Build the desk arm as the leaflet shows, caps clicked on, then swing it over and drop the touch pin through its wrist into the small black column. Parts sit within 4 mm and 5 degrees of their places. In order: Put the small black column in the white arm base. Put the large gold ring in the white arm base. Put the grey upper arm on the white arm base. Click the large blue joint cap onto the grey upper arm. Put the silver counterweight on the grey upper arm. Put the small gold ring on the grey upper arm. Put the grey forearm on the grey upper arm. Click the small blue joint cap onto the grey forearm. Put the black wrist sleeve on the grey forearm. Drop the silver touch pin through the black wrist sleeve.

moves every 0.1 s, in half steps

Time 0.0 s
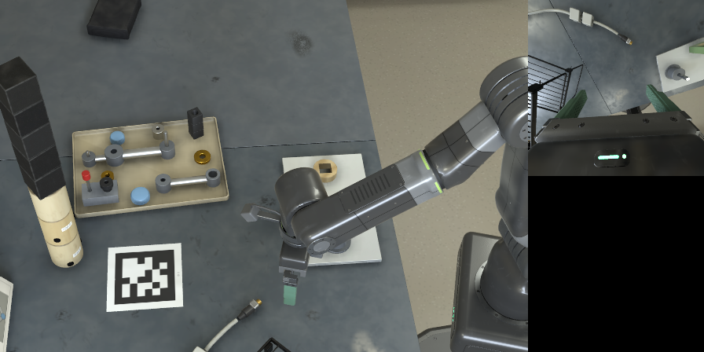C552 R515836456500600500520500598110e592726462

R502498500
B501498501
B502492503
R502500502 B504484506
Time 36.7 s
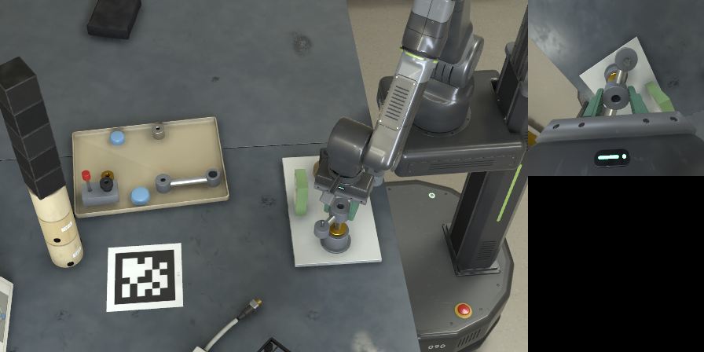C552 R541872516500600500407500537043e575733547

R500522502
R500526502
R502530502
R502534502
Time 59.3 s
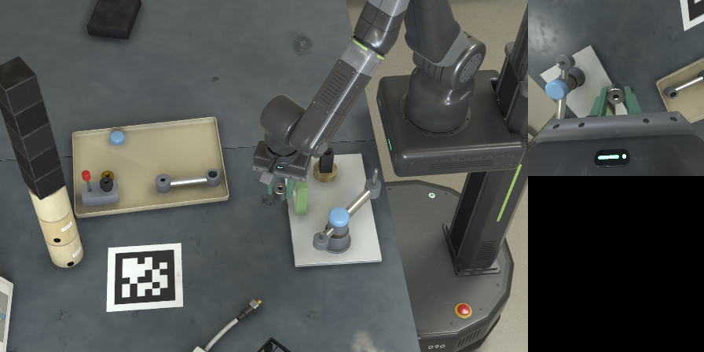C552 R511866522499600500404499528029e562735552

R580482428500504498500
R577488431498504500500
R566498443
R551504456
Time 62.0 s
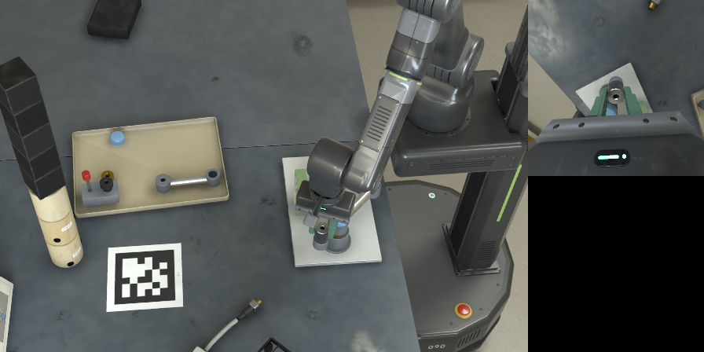C552 R531874504500600500405500530029e570738540

R502518502
R502514500
R500510500
R500504502
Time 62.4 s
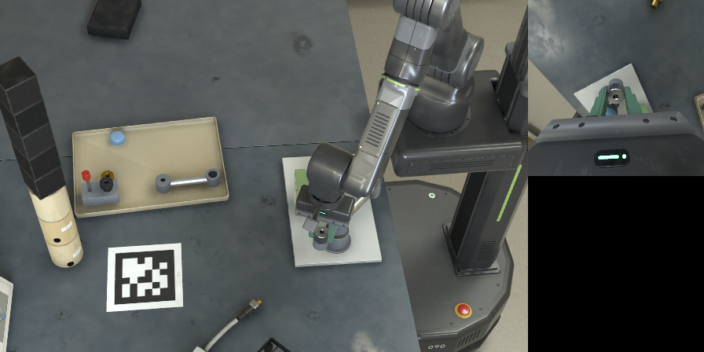C552 R531877504500600500405500530030e569740537

hold
hold
R502500502500500500517
hold
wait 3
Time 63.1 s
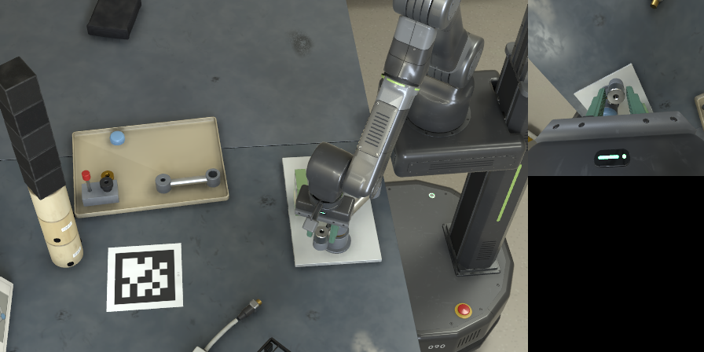C552 R531877504500600500405500530046e568740537

hold
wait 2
R500480502
R500464502
R490456506
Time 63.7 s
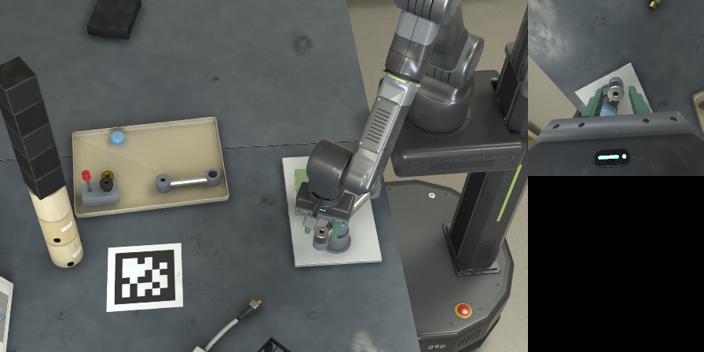C552 R531874504500600500405500530046e570738540

R477460513
R452472524
R429484535
R411496542
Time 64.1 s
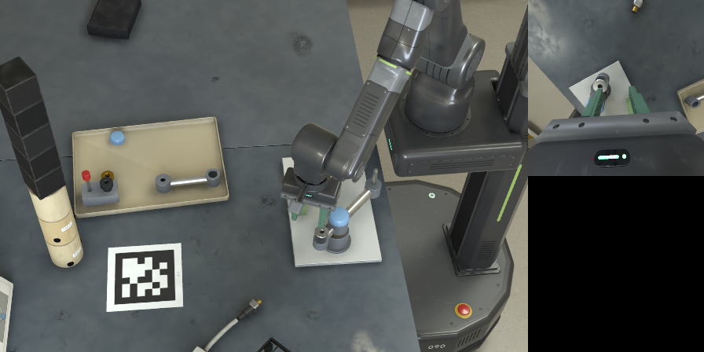C552 R523867508500600500405500530046e567736545

R402504544
R402510546
R402514546
R402516546
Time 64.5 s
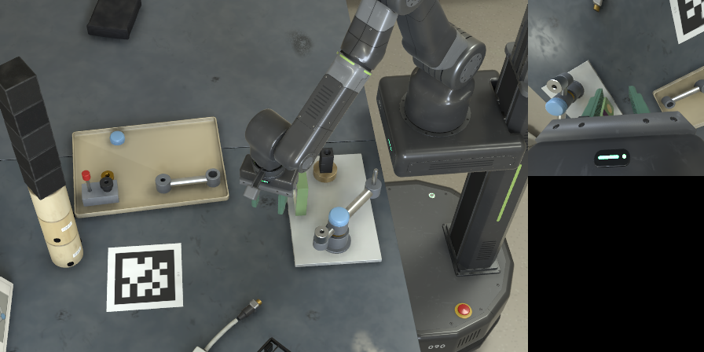C552 R500869518501600500405501530046e554741547

R402516546
R404516546
R404516546
R404518546
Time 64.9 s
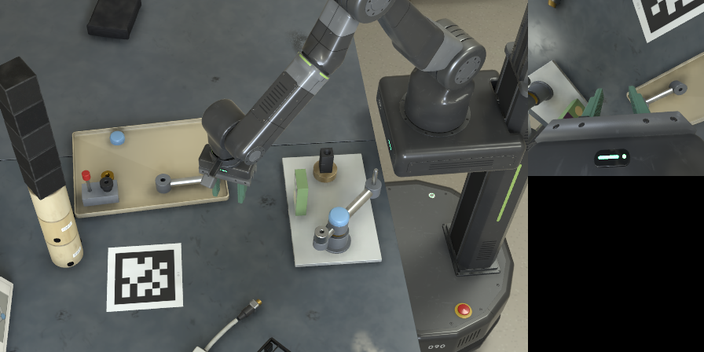C552 R479873527501600500405501530046e540748550

R404518546
R404516546
R404516546
R404516544
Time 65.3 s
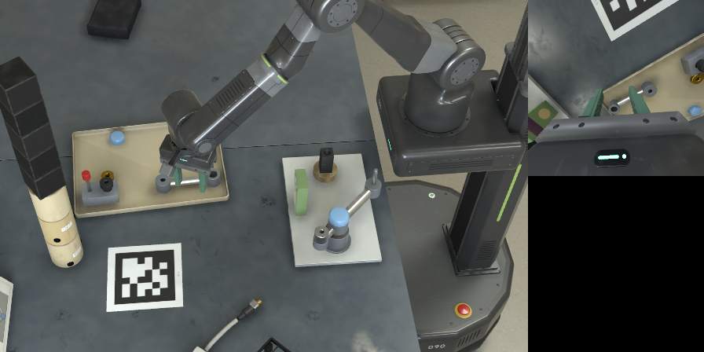C552 R458877537501600500405501530046e526758554

R404518544
R404518544
R404518546
R404520546
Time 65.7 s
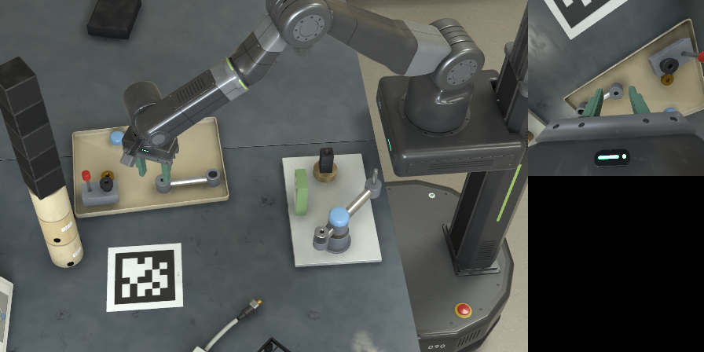C552 R437881546501600500405501530046e514772559

R404522544
R407524543
R411526542
R429530535
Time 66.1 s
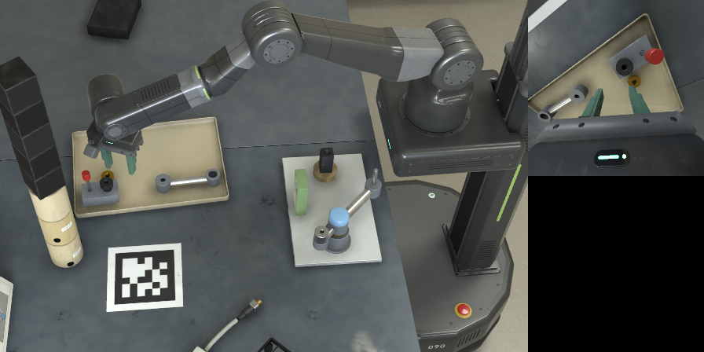C552 R417887555501600500405501530046e502792563

R448530523
R473520512
R489512506
R498504502
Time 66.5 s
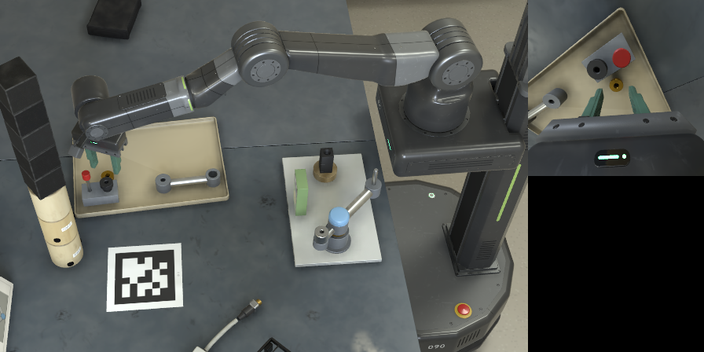C552 R409891559501600500405501530046e498805565

hold
R502498500
hold
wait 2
R504498501
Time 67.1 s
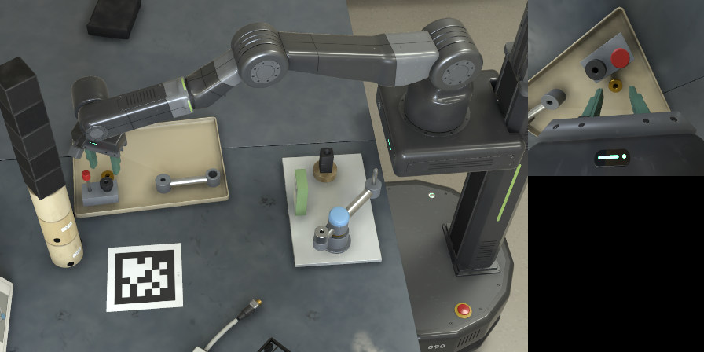C552 R409892559500600500405500530046e497805565

hold
R504496499
hold
R502498500
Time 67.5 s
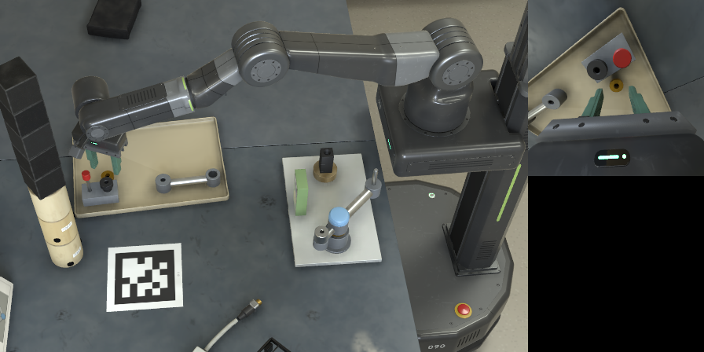C552 R410892559500600500405500530046e498804565

hold
R502506500
R502518500
R502530500
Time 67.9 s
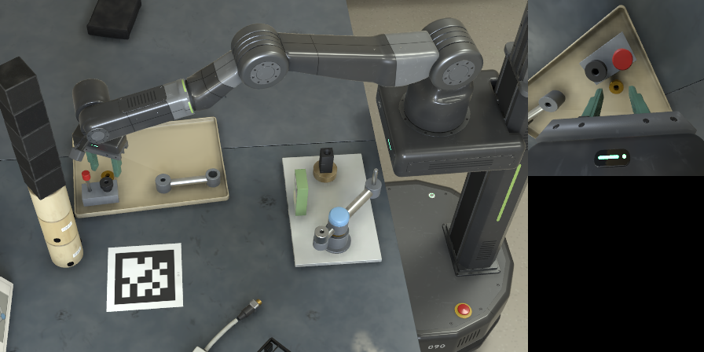C552 R409894559500600500405500530046e497806565

R502532500
R502526500
R502514500
R502504500
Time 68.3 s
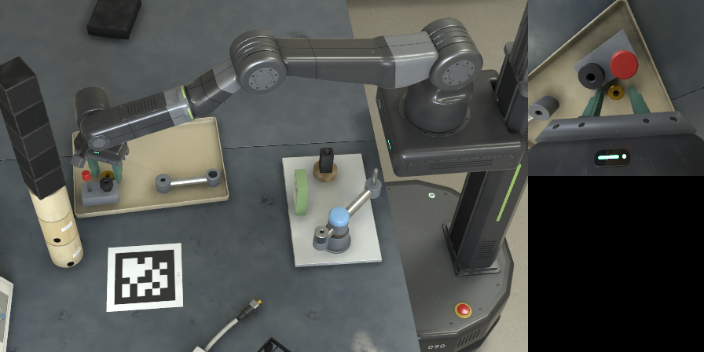C552 R409899559500600500405500530046e497810565

hold
R502500500500500500460
R502500502500500500460
R502498502500500500460
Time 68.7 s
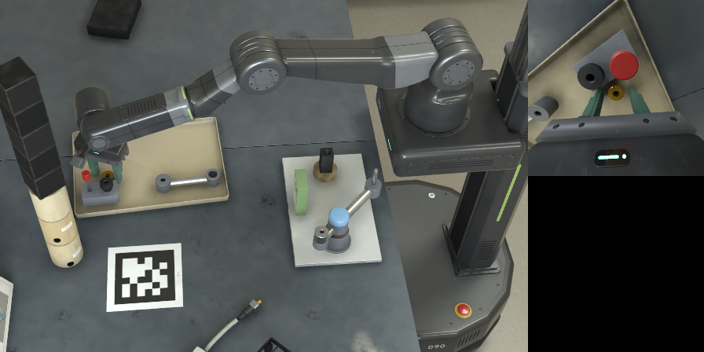C552 R409900559500600500405500530046e497810565

hold
R502498500500500500460
R502498500500500500490
R504498501500500500490
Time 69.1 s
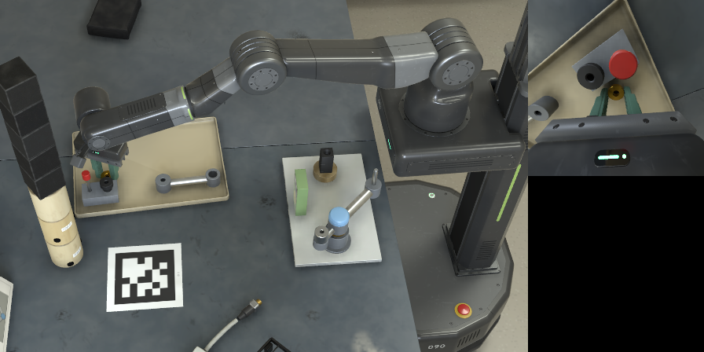C552 R409900559500600500405500530029e497810565

R504498501500500500490
hold
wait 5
R502480500
R506458499
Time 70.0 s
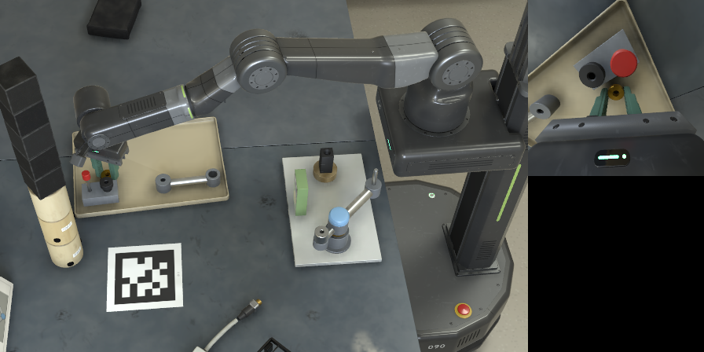C552 R409899559501600500405501530029e497809565

R521436498
R540428495
R565430492
R587438488
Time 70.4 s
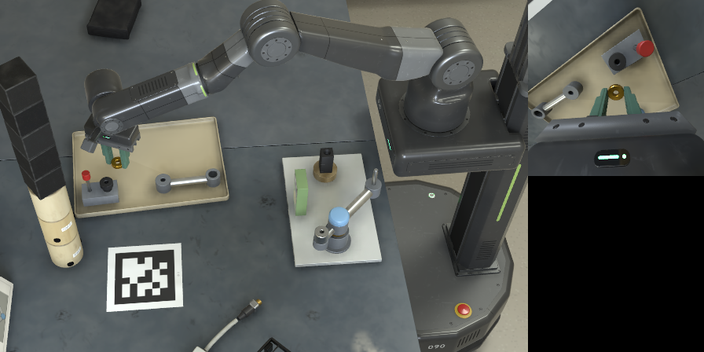C552 R420884557500600500405500530029e502790565

R601448488500508500500
R605458488500516500500
R607468487500518498500
R607472487500514498500
